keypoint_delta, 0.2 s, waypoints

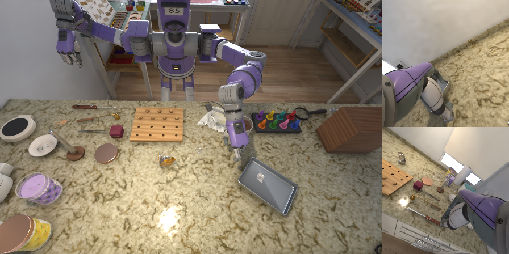R -486 486 677, 0 100 0, -7 0 -100, 0, tips 14 39 125, 17 50 125, 6 43 74, -10 40 66. L 176 588 305, 3 100 -9, -30 10 95, 37, tips 16 -12 114, 15 -85 120, 6 -44 75, -10 -40 66. Base. Camera 694, 3 82 58, 100 -4 0

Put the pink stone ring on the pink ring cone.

R500500500t502504499i500501500m500500500r500500500 L445505522498498500499504523t500493492i501510488r500500500 B500500500
